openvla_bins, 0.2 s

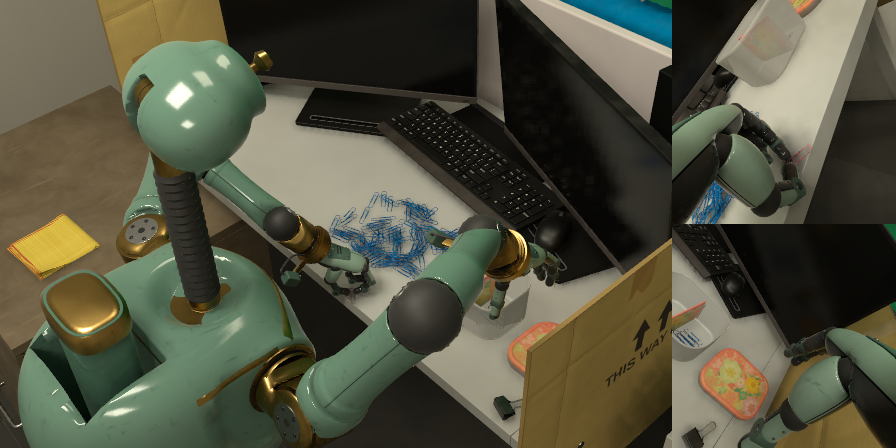R 252 96 1239, 7 74 67, 77 -46 43, 81, tips 13 -10 103, 18 89 104, 3 89 105. L 32 121 1570, 13 74 66, -99 17 1, 1, tips 14 -27 90, 16 -44 91, 6 -37 57. Camera 1888, -8 -74 -67

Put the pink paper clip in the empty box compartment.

128 128 128 128 128 128 255 128 128 128 128 128 128 128 128 128 128 123 124 128 128 128 0 129 126 128 129 129 128 128 128 128
